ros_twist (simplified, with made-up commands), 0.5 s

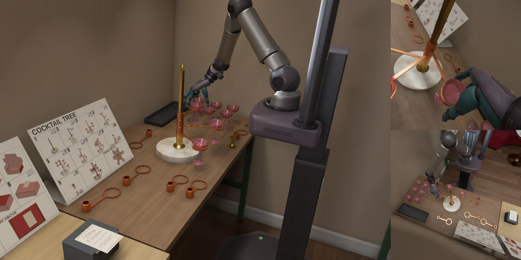R 497 -163 195, -2 2 -100, 83 56 0, 93, tips 15 -8 124, 23 97 127, 7 102 126, -10 40 65, -21 39 59. Base. Camera -151 1326 775, 37 -84 -41, -90 -42 6

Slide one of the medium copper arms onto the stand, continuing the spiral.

twist: {linear: {x: -0.002, y: -0.001, z: 0.048}, angular: {x: -0.01, y: -0.01, z: 0.00}}
gripper: {position: 0.094}
thumb: {thumb_x: 0.000, thumb_y: 0.000, thumb_z: 0.000}
index: {index_x: 0.000, index_y: 0.000, index_z: 0.000}
middle: {middle_x: 0.000, middle_y: 0.000, middle_z: 0.000}
ring: {ring_x: 0.000, ring_y: 0.000, ring_z: 0.000}
little: {little_x: 0.000, little_y: 0.000, little_z: 0.000}
cmd_vel: {linear: {x: 0.000, y: 0.000}, angular: {z: 0.000}}
